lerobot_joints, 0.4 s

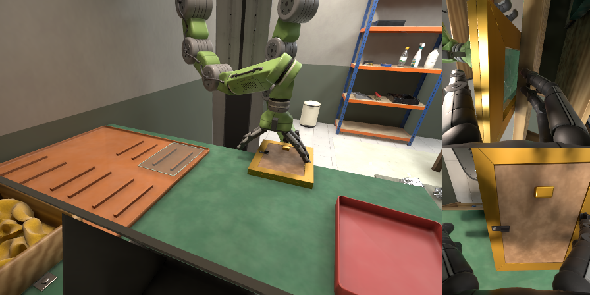R joints -39 6 42 59 129 136 97, 445 100 23, 0 0 -100, 31 95 0, 126, tips 18 -101 127, 18 102 129, -18 102 129, -18 -102 129. L joints 31 -20 4 62 -84 100 7, 399 156 -8, 84 -43 34, 30 -16 -94, 90, tips 18 15 152, 18 -91 138, -18 -89 140, -18 16 152. Torso joints 708. Base. Camera 1047 -39 340, -89 -3 -45, -5 100 2
{"right_j1.pos": -39.0, "right_j2.pos": 6.2, "right_j3.pos": 41.8, "right_j4.pos": 58.6, "right_j5.pos": 129.4, "right_j6.pos": 135.6, "right_j7.pos": 96.6, "right_grip.pos": 100, "right_thumb_x.pos": 18.5, "right_thumb_y.pos": -100.6, "right_thumb_z.pos": 127.3, "right_index_x.pos": 18.4, "right_index_y.pos": 102.1, "right_index_z.pos": 128.7, "right_middle_x.pos": -18.4, "right_middle_y.pos": 102.2, "right_middle_z.pos": 128.7, "right_ring_x.pos": -18.4, "right_ring_y.pos": -102.3, "right_ring_z.pos": 128.7, "left_j1.pos": 31.2, "left_j2.pos": -20.0, "left_j3.pos": 4.5, "left_j4.pos": 61.7, "left_j5.pos": -84.5, "left_j6.pos": 100.0, "left_j7.pos": 7.5, "left_grip.pos": 71, "left_thumb_x.pos": 18.4, "left_thumb_y.pos": 14.6, "left_thumb_z.pos": 151.8, "left_index_x.pos": 18.4, "left_index_y.pos": -91.4, "left_index_z.pos": 138.4, "left_middle_x.pos": -18.4, "left_middle_y.pos": -89.5, "left_middle_z.pos": 139.6, "left_ring_x.pos": -18.4, "left_ring_y.pos": 15.8, "left_ring_z.pos": 152.4, "t1.pos": 707.8, "forward.pos": 0.0, "left.pos": 0.0, "turn_left.pos": 0.0}

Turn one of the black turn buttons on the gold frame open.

{"right_j1.pos": -40.8, "right_j2.pos": 7.9, "right_j3.pos": 42.2, "right_j4.pos": 57.4, "right_j5.pos": 128.1, "right_j6.pos": 137.3, "right_j7.pos": 97.0, "right_grip.pos": 100, "right_thumb_x.pos": 18.5, "right_thumb_y.pos": -100.1, "right_thumb_z.pos": 127.1, "right_index_x.pos": 18.4, "right_index_y.pos": 102.1, "right_index_z.pos": 128.7, "right_middle_x.pos": -18.4, "right_middle_y.pos": 101.8, "right_middle_z.pos": 129.4, "right_ring_x.pos": -18.4, "right_ring_y.pos": -102.2, "right_ring_z.pos": 128.8, "left_j1.pos": 31.2, "left_j2.pos": -20.3, "left_j3.pos": 4.6, "left_j4.pos": 62.0, "left_j5.pos": -84.5, "left_j6.pos": 99.8, "left_j7.pos": 7.7, "left_grip.pos": 72, "left_thumb_x.pos": 18.4, "left_thumb_y.pos": 15.6, "left_thumb_z.pos": 151.8, "left_index_x.pos": 18.4, "left_index_y.pos": -92.9, "left_index_z.pos": 138.0, "left_middle_x.pos": -18.4, "left_middle_y.pos": -90.6, "left_middle_z.pos": 139.6, "left_ring_x.pos": -18.4, "left_ring_y.pos": 16.6, "left_ring_z.pos": 152.4, "t1.pos": 707.7, "forward.pos": 0.0, "left.pos": -0.1, "turn_left.pos": 0.0}
